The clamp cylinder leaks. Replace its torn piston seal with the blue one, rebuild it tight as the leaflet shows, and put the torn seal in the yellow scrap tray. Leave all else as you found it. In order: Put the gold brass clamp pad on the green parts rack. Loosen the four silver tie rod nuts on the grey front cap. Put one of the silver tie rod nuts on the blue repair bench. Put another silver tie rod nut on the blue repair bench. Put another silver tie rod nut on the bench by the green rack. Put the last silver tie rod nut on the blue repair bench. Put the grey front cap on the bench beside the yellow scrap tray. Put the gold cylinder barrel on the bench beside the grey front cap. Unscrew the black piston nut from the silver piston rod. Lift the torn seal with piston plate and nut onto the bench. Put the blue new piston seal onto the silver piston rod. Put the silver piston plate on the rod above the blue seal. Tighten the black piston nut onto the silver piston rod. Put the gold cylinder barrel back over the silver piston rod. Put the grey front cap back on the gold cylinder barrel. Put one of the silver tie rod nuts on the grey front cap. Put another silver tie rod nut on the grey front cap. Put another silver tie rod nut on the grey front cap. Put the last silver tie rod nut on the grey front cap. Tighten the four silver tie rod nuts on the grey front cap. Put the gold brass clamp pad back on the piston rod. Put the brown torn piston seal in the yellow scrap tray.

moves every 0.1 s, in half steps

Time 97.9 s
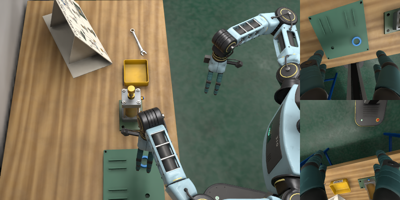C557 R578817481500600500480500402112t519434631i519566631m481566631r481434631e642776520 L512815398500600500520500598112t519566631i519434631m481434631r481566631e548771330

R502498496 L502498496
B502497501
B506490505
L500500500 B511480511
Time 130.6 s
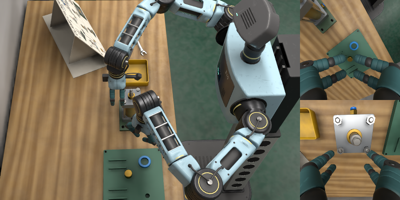C557 R485824463499600499506499400075t518458631i519549631m481542631r481458631e524757528 L509813412500600501583500444014t519515609i519485609m481485609r481515609e552771350

R607500514
R608500512i500493500
R608502512i500494500
R608500512i500496500m500493500
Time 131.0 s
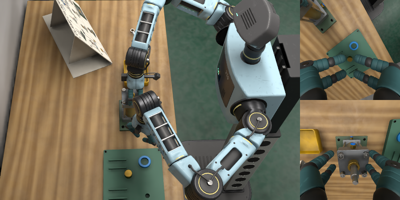C557 R502824464499600499505500400073t518457631i519547631m481545631r481458631e526753536 L509814412500600501583500444014t519515609i519485609m481485609r481515609e552771350

R604500509i500491501m500495500e513480517
R576500487i500497500
R541500470i500501500m500490500
R484498466m500495500
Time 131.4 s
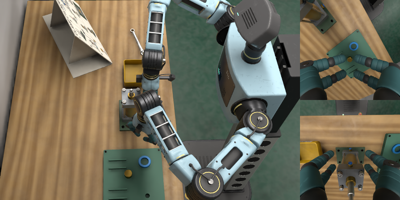C557 R514824463499600500506500400068t518457631i519541631m481543631r481457631e528750536 L510813413500600501583500444014t519515609i519485609m481485609r481515609e552771350

R436500475m500499500
R407500487m500502500
R395500493
R395500493r500506501
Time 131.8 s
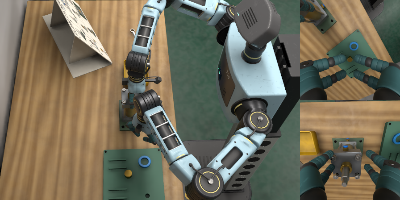C557 R500824460501600501505501400074t520453631i519543631m481543631r481455631e525753530 L509813413500600501583500444014t519515609i519485609m481485609r481515609e552771350

R397500493r500504500
R394500490
R399500494t500502500r500508501
R429500516r500502500
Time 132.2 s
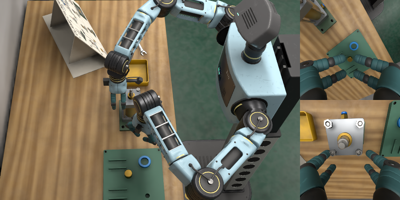C557 R482823459501600500505500400074t519453631i519543631m481543631r481458631e523758523 L509813413500600501583500444014t519515609i519485609m481485609r481515609e552771350

R465500534t498508501
R521502537t499503500r500499500
R568498528t500501500r500499500
R596498518t500499500
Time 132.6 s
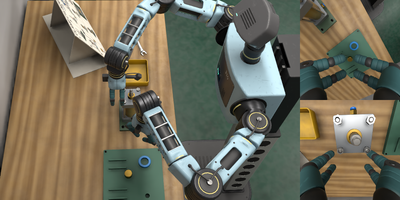C557 R484824463499600499505499400075t518458631i519549630m481543631r481458631e524757528 L509813412500600501583500444014t519515609i519485609m481485609r481515609e552771350

R607500514
R609500514t500499500i500494501
R608502510i500495501
R610500512i500496501m500493501e514478523
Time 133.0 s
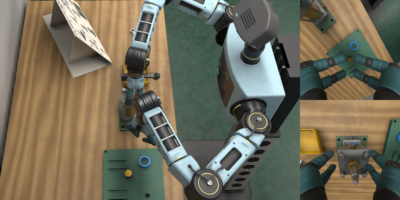C557 R502824464499600500505500400075t518457631i519548631m481545631r481458631e526753536 L509814412500600501583500444014t519515609i519485609m481485609r481515609e552771350

R606500510i500490501
R576500489i500496500m500497501
R537500469i500500499m500490501
R481498465m500495500
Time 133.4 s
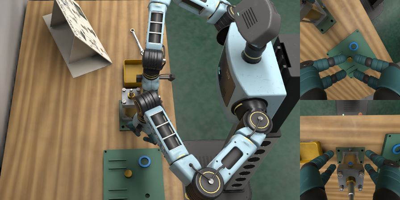C557 R514824462499600500506500400069t518457631i519542631m481542631r481458631e528750536 L510813413500600501583500444014t519515609i519485609m481485609r481515609e552771350

R436498475i500502500m500499500
R409500485m500501500
R398500491
R397500493r500505501
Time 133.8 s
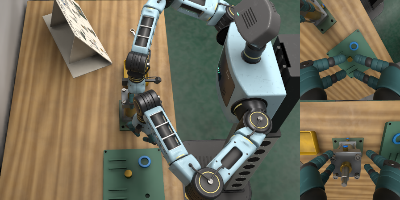C557 R499824460501600501506501400076t519452631i519543631m481542631r481456631e525753530 L509813413500600501583500444014t519515609i519485609m481485609r481515609e552771350

R397500493r500503500
R396500491t500506501
R400500492r500508501
R431500496t500502500r500502500
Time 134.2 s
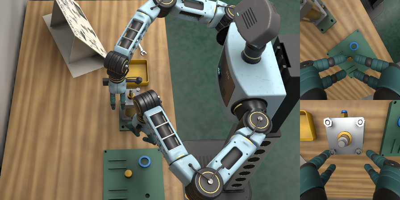C557 R482823458501600500506500400074t519454631i519543631m481543631r481458631e523758523 L509813413500600501583500444014t519515609i519485609m481485609r481515609e552771350

Rt499508500
Rt500502500r500499500
hold
Rt500499500
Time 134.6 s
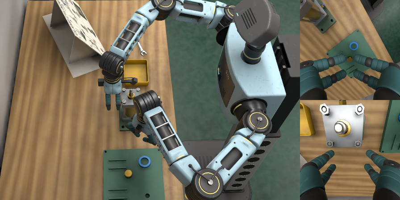C557 R479823458500600500506500400070t519458631i519543631m481543631r481457631e523759521 L509813412500600501583500444014t519515609i519485609m481485609r481515609e552771350

hold
R500500502
R500500512
R499500533
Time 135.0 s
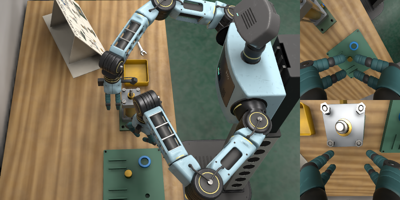C557 R479824458500600500506500400070t519457631i519543631m481543631r481457631e523759521 L509813412500600501583500444014t519515609i519485609m481485609r481515609e552771350

R518500542
R552500535
R583500521
R602498513
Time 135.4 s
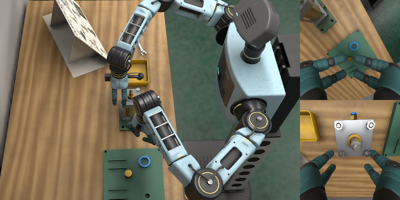C557 R487824463499600500506500400076t519457631i519549631m481543631r481457631e524757529 L509813412500600501583500444014t519515609i519485609m481485609r481515609e552771350

R610500512i500493501
R608500512i500494500
R610502512i500495500
R612502511m500496500e514480523
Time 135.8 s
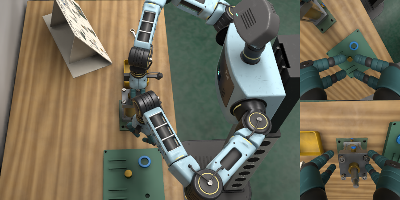C557 R504824465498600500505500400071t519457631i519544631m481544631r481457631e527753537 L509813412500600501583500444014t519515609i519485609m481485609r481515609e552771350

R592500499i500493500m500497500e507482504
R564502476i500499500m500494500
R511498466i500501500m500491500
R457498469i500502500m500497500
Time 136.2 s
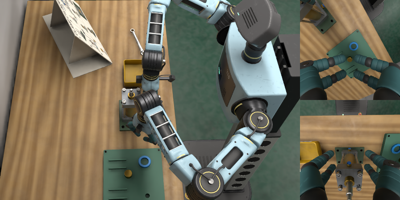C557 R513823461499600500506500400068t519457631i519542631m481542631r481457631e527750535 L510813413500600501583500444014t519515609i519485609m481485609r481515609e552771350

R420500482m500501500
R404500491
R398500491
R397500493r500504500
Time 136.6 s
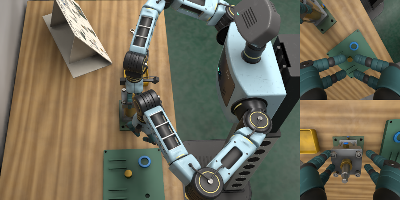C557 R497823459500600500506500400074t519452631i519543631m481543631r481456631e525754530 L509813413500600501583500444014t519515609i519485609m481485609r481515609e552771350

R396500491r500503500
R396500491t500503500
R415500505t500502500
R443498527r500501500
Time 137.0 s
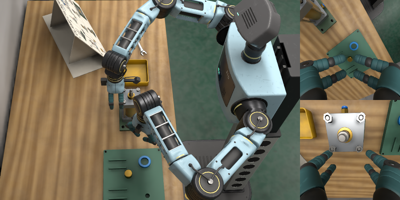C557 R481824459501600500506500400071t519456631i519543631m481543631r481458631e523758522 L509813412500600501583500444014t519515609i519485609m481485609r481515609e552771350

R494502538r500499500
R546500534t500501500
R583498523t500499500
R601498515
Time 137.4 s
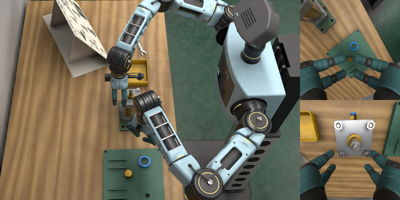C557 R487824463499600500506500400075t519458631i519548630m481543631r481457631e524757529 L509813412500600501583500444014t519515609i519485609m481485609r481515609e552771350

R608500512
R608500510i500495501
R610502510i500496501m500494501
R612502511m500495501e514478521
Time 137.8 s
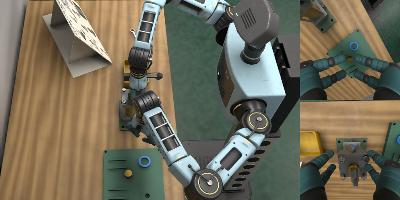C557 R504824465498600500505500400072t519457631i519545631m481544631r481457631e527753536 L509814412500600501583500444014t519515609i519485609m481485609r481515609e552771350

R592500501i500493500
R560500478i500499500m500495500
R509500465i500501500m500493500
R455500468i500502500m500498500
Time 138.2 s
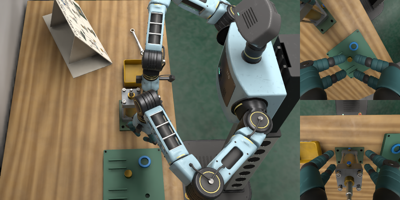C557 R513824461499600500506500400069t519457631i519542631m481542631r481457631e527750535 L510813413500600501583500444014t519515609i519485609m481485609r481515609e552771350

R420500482m500501500
R404498491
R398500491m500501500r500507501
R399500494r500505501
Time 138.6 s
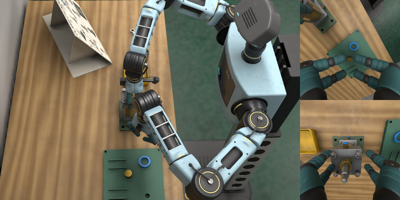C557 R497823459500600500506500400075t519452631i519543631m481543631r481456631e525754529 L509813413500600501583500444014t519515609i519485609m481485609r481515609e552771350

R395500493
R396500491t499504500
R415500495r500505500
R445498497t499506501r500501500
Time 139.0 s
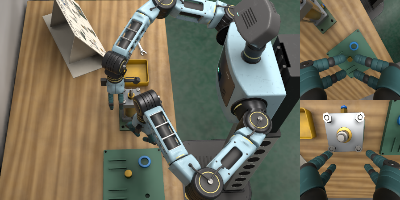C557 R482823458501600500506500400073t519454631i519543631m481543631r481458632e523758522 L509813413500600501583500444014t519515609i519485609m481485609r481515609e552771350

Rt500506501r500499500
Rt500501500
Rt500499500
hold
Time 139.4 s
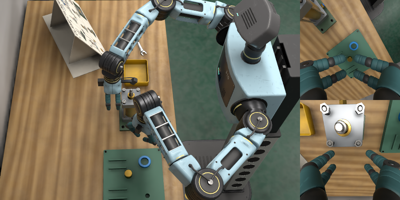C557 R479824458500600500506500400069t518458631i519543631m481543631r481457632e523759520 L509813412500600501583500444014t519515609i519485609m481485609r481515609e552771350

hold
Rt500499500
Rt500496500i500504500m500504500r500496500
Rt500488501i500511501m500511501r500489501
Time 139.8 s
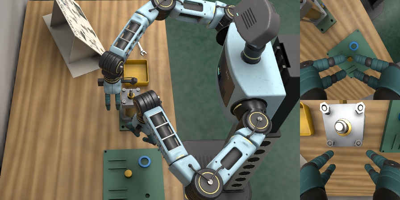C557 R479824458500600500506500400074t518455631i519545631m481545631r481455632e523759521 L509813412500600501583500444014t519515609i519485609m481485609r481515609e552771350

Rt500482501i500518501m500518501r500482501
Rt500484500i500519499m500519499r500481499
Rt500488499
Ri500507499m500507499
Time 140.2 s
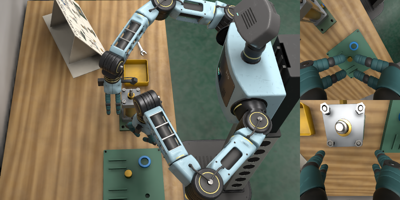C557 R479824458500600500506500400112t518435632i519564631m481564631r481436632e523759521 L509813412500600501583500444014t519515609i519485609m481485609r481515609e552771350

Rr500497499
hold
R504496501t500506500i500494500m500494500r500506500
R504482501t500512500i500488500m500488500r500512500
R502462500i500489500m500488500r500512500
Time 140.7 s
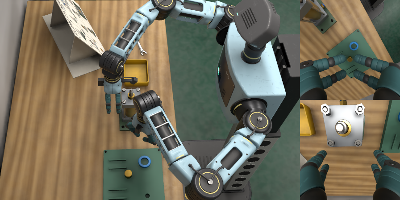C557 R479822458500600500506500400099t518443632i519558632m481558631r481443631e523759521 L509813412500600501583500444014t519515609i519485609m481485609r481515609e552771350

R502434502500498500500t500510500i500489500m500489500r500511500
R501414506500490500500t500510500i500489500m500489500r500511500
R501416516500458500500t500510498i500489498m500489496r500511495
R499432526500424500500t500510493i500489492m500489491r500511490
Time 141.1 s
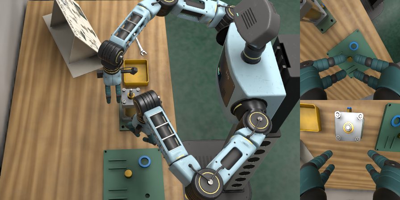C557 R479809459499600500519500402074t518455630i519545631m481544630r481456629e524754521 L509813412500600501583500444014t519515609i519485609m481485609r481515609e552771350

R497458534500396498500t500513485i500487485m500485484r500517482
R494480538502386498500t500515483i500485483m500485484r500514484
R494494540502382500500t500512486i500488486m500488487r500511488
R494500538502380500500t500509491i500491490m500491491r500509492
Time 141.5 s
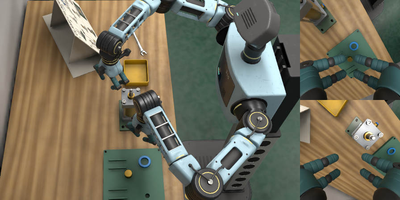C557 R477805465500600500575500434040t518472612i519529613m481528613r481473612e524754525 L509813412500600501583500444014t519515609i519485609m481485609r481515609e552771350

R494500538500380500500t500509496i500491495m500492495r500508496
R494500538500380500500t500510498i500491497m500491497r500510498
R494500538500380500500t500505499i500490499m500491499r500506499
R494500540500380500500t500505500i500494500m500495500r500505500 L501500504
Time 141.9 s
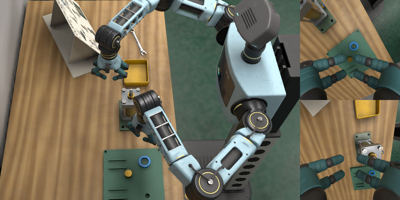C557 R476806471500600500600500499021t518482609i519518609m481518609r481482609e524756530 L509813412500600501583500444014t519515609i519485609m481485609r481515609e552771350

R496498538500380500500t500501500i500499500m500499500r500501500 L495502515500502500500
R496498540502380500500t500504498i500496497m500496497r500506497 L486504530500504500500
R496498538502380500500t500501500i500499500m500499500r500501500e504504521 L471506553500506500500
R494500540500380500500t500503498i500494497m500495497r500505497 L458510573500508500500
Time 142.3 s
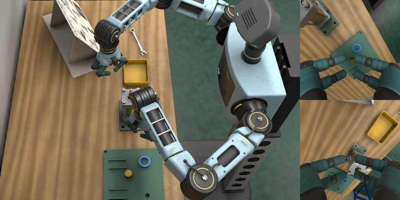C557 R475805477500600500576500565015t518485608i519515608m481515608r481485608e525758535 L506814418501600501581500442014t519515609i519485609m481485609r481515609e549771353

R494500540500380500500t500506497i500491495m500491495r500508495 L448512593500512502500
R494502540500380500500t500501500i500499500m500499500r500501500 L441516606500514502500
R494504538500380500500t500498502i500503502m500503503r500497503 L438516614500516502500
R494506538500380500500 L436518613500514502500
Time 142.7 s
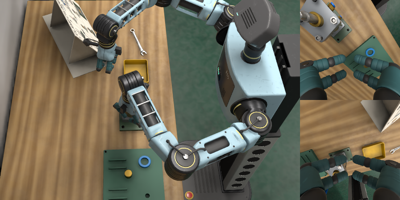C557 R473806484500600500516500599011t518486608i519513608m481513608r481487608e526759539 L496817435501600500577499436014t519515609i519485609m481485609r481515609e537771369

R494512538500380500500i500503502 L439518606502514502500
R496518538500378500500 L448522593501512504500
R497522536500378500500 L464532564
R497526536500380500500 L482542537501504504500
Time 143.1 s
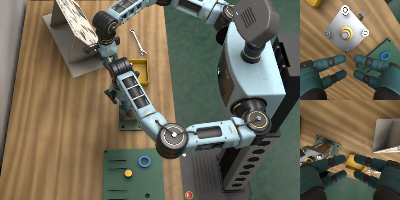C557 R472809490500600500447500585014t518485609i519515609m481515609r481485609e526762544 L487821450501600500572499431014t519515609i519485609m481485609r481515609e530772386

R496524532500388500500 L493540515
R496522528502398500500e505512515 L499530504502502502500
R497518524502414500500e504506511
R498514520500430500500
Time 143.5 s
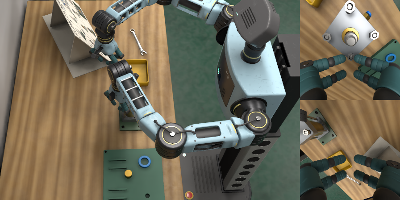C557 R471813495500600500409500542014t518485609i519515609m481515609r481485609e527765547 L486826451500600500572500430014t519515609i519485609m481485609r481515609e530775388

R499510514500450500500 L502500498
R500506510500468500500
R501502504500484500500
hold
